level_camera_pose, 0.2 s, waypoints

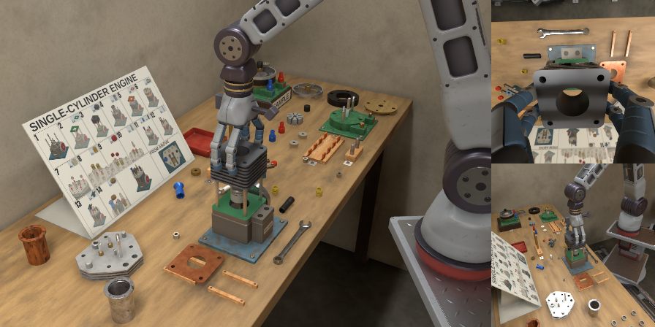R -15 553 946, -1 100 -1, -50 -1 -86, 89, tips 18 -54 147, 18 52 147, -18 52 147, -18 -54 147. Base. Camera 761, 0 52 86, 100 0 0
R496638486499600499450499414089t500500500i500500500m500500500r500500500 B500500500

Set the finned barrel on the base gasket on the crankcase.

R496645486498600500450499413075t500531497i500453491m500454491r500548492
